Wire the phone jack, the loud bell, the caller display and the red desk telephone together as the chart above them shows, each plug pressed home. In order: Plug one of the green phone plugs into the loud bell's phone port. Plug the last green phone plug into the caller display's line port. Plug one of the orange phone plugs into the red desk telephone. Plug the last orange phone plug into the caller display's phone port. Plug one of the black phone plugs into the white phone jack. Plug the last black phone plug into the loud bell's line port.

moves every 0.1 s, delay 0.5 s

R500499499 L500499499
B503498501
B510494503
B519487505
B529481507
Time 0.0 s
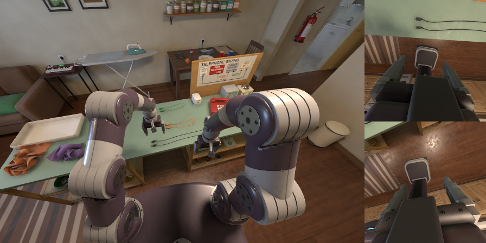C550 R530653325500600500599500514094e538539285 L458658359500600500599500513094e453556306

B539475510
B546471512
B551467513
B554465514
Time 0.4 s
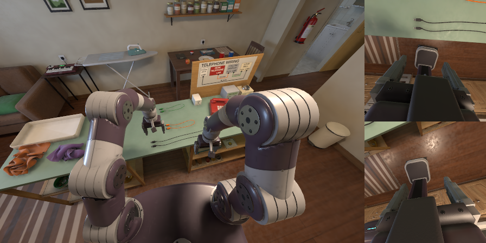C550 R531652326500600500599500514094e539539285 L458658360500600500599500513094e454556307

B557464515
B556465515
B554466514
B551467513
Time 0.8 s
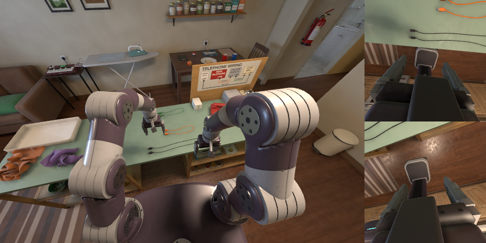C550 R530652326500600500599500514094e537539282 L458658360500600500599500513094e452556304

B545471512
B538476510
B529481507
B519487505
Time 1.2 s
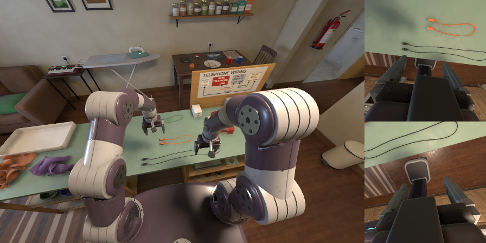C550 R530653325500600500599500514094e537539281 L458658359500600500599500513094e452556303

B509494502
hold
hold
hold
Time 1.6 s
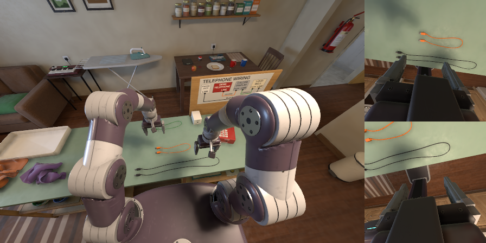C550 R530653324500600499599500514094e537539281 L458658358500600500599500513094e452556303

hold
hold
hold
hold
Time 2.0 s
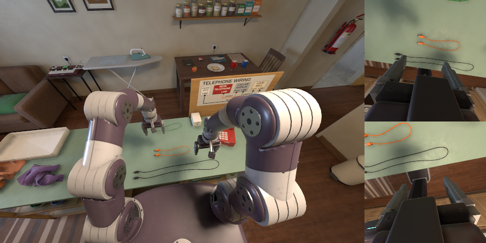C550 R530652325500600500599500514094e538539284 L458658359500600500599500514094e453556306

hold
R500500498 L500500498
R500505499e500506501 L500505499e500506501
R500512500e500513501 L500512500e500513501
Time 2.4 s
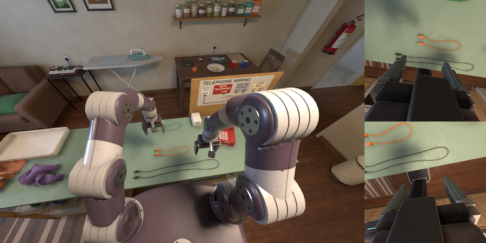C550 R530653325500600500599500514094e538539284 L458658359500600500599500513094e453556306

R500518500e500519501 L500519500e500519501
R500524499e499522504 L500523499e500523502
R500526499e499523504 L500525498e500524502
R500522499e500523501 L500522499e500523501
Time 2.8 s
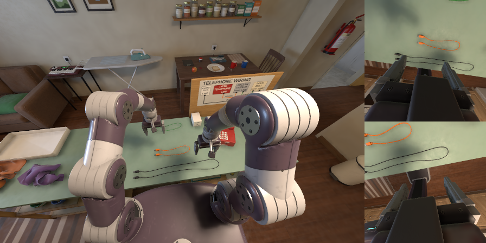C550 R531653325500600500599500514094e538539285 L458658360500600500599500513094e453556307

R500521499e500522500 L500521499e500522500
R500520498e500521500 L500520499e500522500
R499520498e500521500 L499520499e500521500
R499519499e500521499 L499519499e500520500
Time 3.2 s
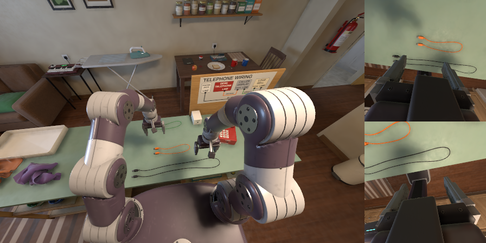C550 R531654325500600500599500514094e538538286 L458660360500600500599500513094e453556307

R500519499e500521500 L500519499e500521500
R500519499e500521500 L500520499e500521500
R500520499e500521501 L500520499e500521500
R500518499e500520499 L500518499e500520499
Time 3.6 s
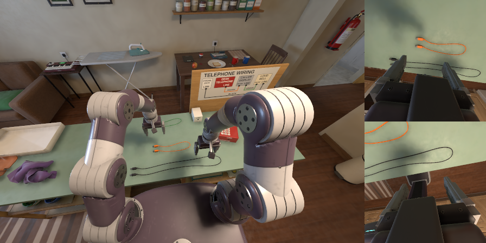C550 R531654325500600500599500514094e538539286 L458660360500600500599500513094e453556307

R500512499e501517495 L500511499e500516497
hold
hold
hold
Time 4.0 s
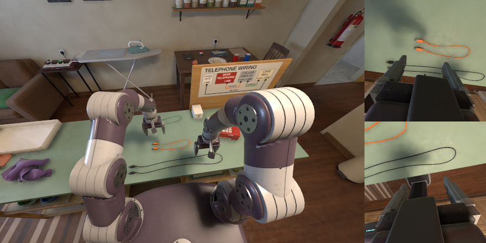C550 R530654325500600500599500514094e538539286 L458660360500600500599500513094e453556307

L500501499
hold
L499500500500499500460
L498502503500494499460
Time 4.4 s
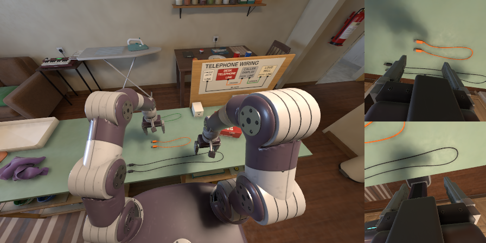C550 R530652325500600500599500514094e538539284 L458658359500600500599500513094e453556306

L495505509501488498460
L490510519501479496465
L485513527502471495500
L483514531503467495500
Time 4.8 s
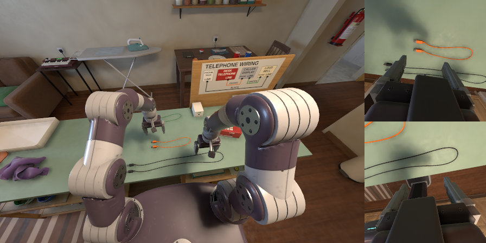C550 R530652325500600500599500514094e538539285 L458658359500600500599500514094e453556306

L483514532504465495500
L483515532505464496500
L483516532506464496500
L482516533507464497500
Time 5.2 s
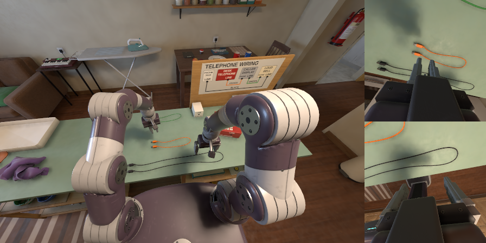C550 R530652326500600500599500514094e538539285 L455661366504600501593496536020e451559310

L483516533507464498500
L484516532507464498500
L484516532507464499500
L483515531507466500500
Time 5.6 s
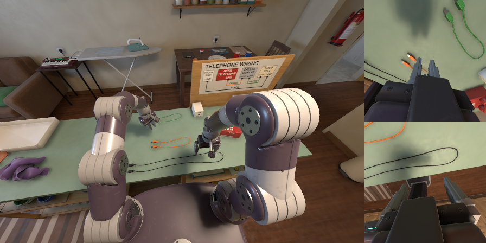C550 R531652325500600500599500514094e539539285 L448668379508599509563488577020e446568317

L483514529507469501500
L487510523506476501500
L491505515504484501500
L496501507
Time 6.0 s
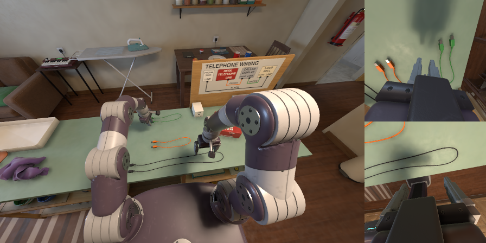C550 R531652325500600500599500514094e539539284 L441675393504598520516479597020e443579323

L499500501502498501500
hold
hold
hold
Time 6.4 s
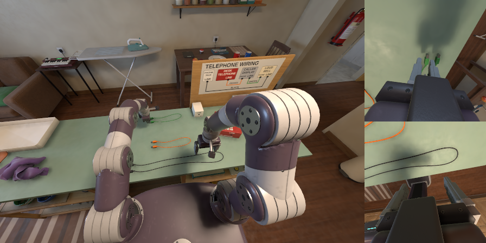C550 R531652325500600500599500514094e539539284 L434681404494596527477473593020e443590328

hold
hold
hold
hold
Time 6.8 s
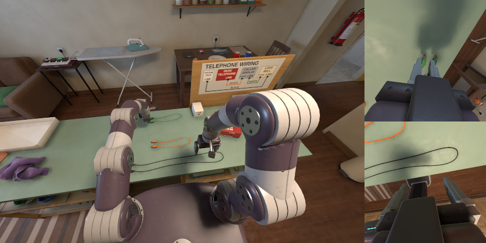C550 R531652325500600500599500514094e539539284 L434681405492596528474471592020e443592329

L500498499
hold
L500498499
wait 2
R499499500500500500460 L500500499
R495499505502498503460 L499504500
R488499511505495507460 L498510502
R475500521508492512466 L497516503
R463501531511489517500 L496520503499500500500
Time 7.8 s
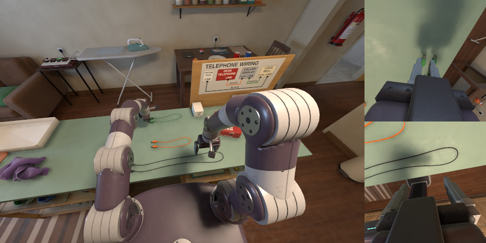C550 R531653325500600500599500514094e539539284 L434681405492596528474471592020e443591329

R456501538512488521500 L496518502
R454499543512488524500 L497513501
R452496544511490526500 L499507500
R451495543510491526500 L500504499501500500480
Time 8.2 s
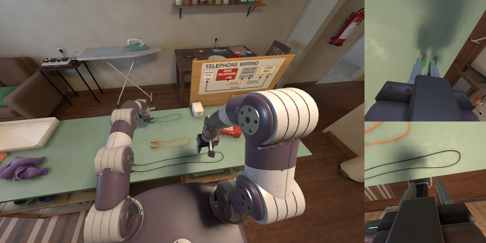C550 R528652328495600503598504517052e539539285 L433683406492596528474471592020e443594329

R452495541508492525500
R457496537506493524500
R469497528503496519500
R481497518502498512500 L500499499
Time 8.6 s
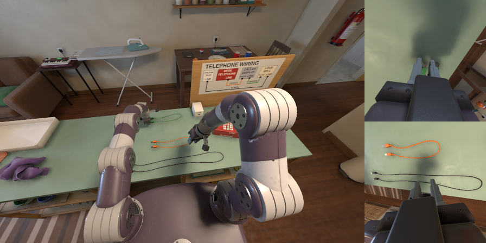C550 R511653343467593514590526534027e538545292 L432691407492596527474472592020e442601331

R492497508502499506500 L500496499
R497498501501500503500 L500490499500501500500
R500499499 L504481496502504501500
L509474492504507501500
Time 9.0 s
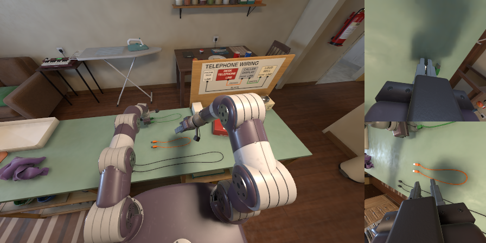C550 R491652360436575517572550548027e536557305 L432692407492596528474471592007e442602331

L520472485508515501500
L530474479511522501500
L533476476512524500500
L530478477512522499500
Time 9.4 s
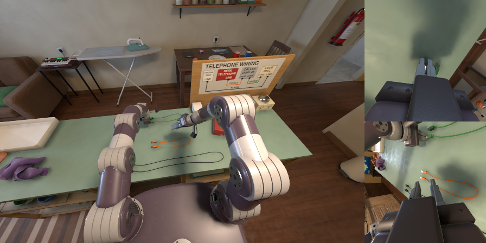C550 R486652365428567516565557550027e536561309 L432690407492596528474471592007e442601330

L528480479512521498500
L528481478512522497500
L530480475512524496500
Re500500502 L534478473513526494500e499508456
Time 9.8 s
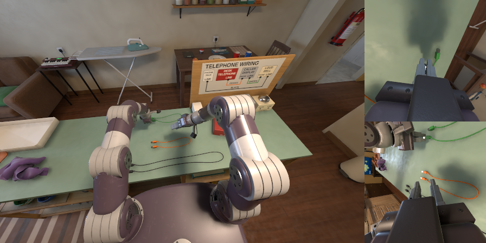C550 R486652365428567516565558550027e536562309 L439680402497592540494460591007e444583324

L540476471514529492500
L542475471514530490500e497502473
L541475471512529489500e497496486
Re500499501 L533479476510524490500e497493497
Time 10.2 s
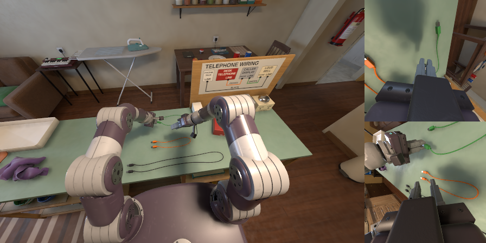C550 R486652365428567516565558550027e536562309 L452672392514583554521445581007e446576310

Re500500499 L524485482507517492500e497495501
L514491489504510495500
L506495495
hold
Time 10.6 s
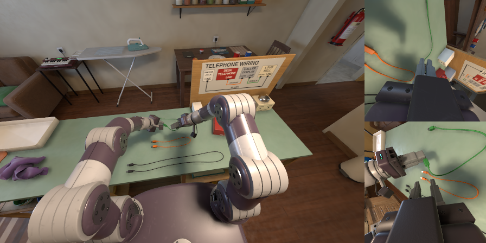C550 R486651365428567516565558550027e535561310 L467662381543570558542428556007e446578294

hold
hold
hold
hold
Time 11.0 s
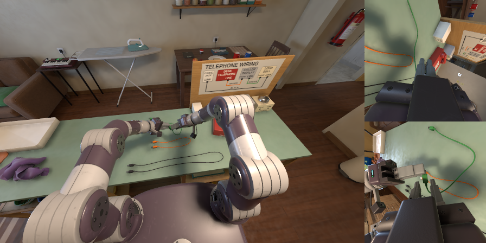C550 R486653365428567516565557550027e535562310 L477657373563558551546419536007e445577292

hold
hold
R500498498
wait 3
R497503499
R494507499
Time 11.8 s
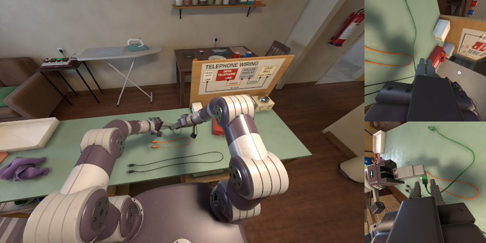C550 R486652365428567516565557550027e535562310 L478656373564558551545418536007e445577292

R491510499
R490510498
R492507498501500500500
R495504498501500500473
hold
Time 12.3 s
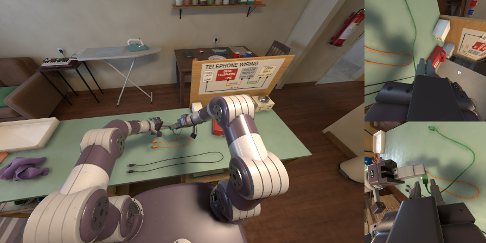C550 R486653365428567516565557550027e535562310 L478656373564558551545418536007e445577292

hold
hold
R499499499500499500500
hold
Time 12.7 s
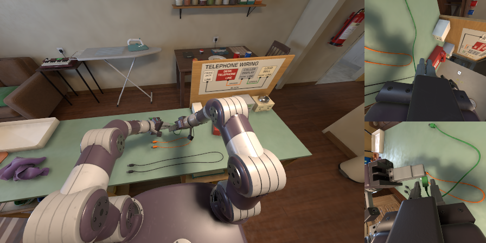C550 R482657365428567516565557550027e533565312 L478656373564558551545418536007e445577292

hold
hold
L501499499500501499515
hold
hold
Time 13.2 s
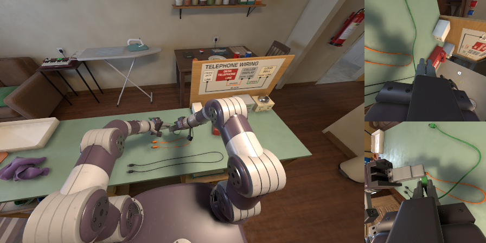C550 R481657365428567517565557550014e533565312 L477656373564558551545418536007e445577292

hold
hold
hold
R501500498
R502503493497500497500 L497497497
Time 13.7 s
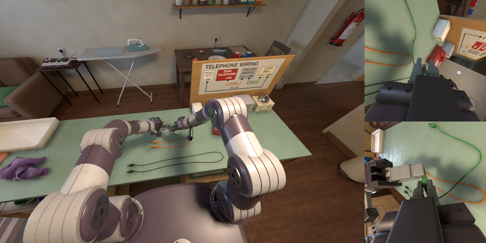C550 R481657365428567516565557551014e533565312 L478656373565557550545418535022e445577292

R504507486493499493500 L492495496
R508513475489499486500 L485491494500499501500
R515521467485500480500 L479488496499498502503
R522521467485502475500 L473495505498493503500
R527520472488505471500 L469505518496488506495
R531515483494508469500 L467516531494482509500
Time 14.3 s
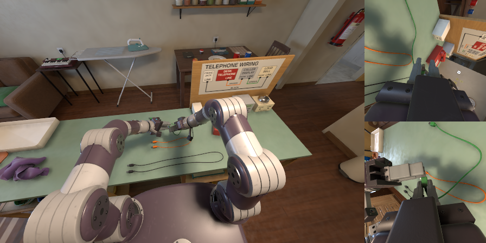C550 R481658364428567516565557550014e532565312 L478656373565557550545418535022e445577292

R532508496501510470500 L466524539492477511500
R527500509510511474500 L465527542491476512500
R518493519516511479500 L465526541491476512500
R505487523519509486500 L469522536492478510500
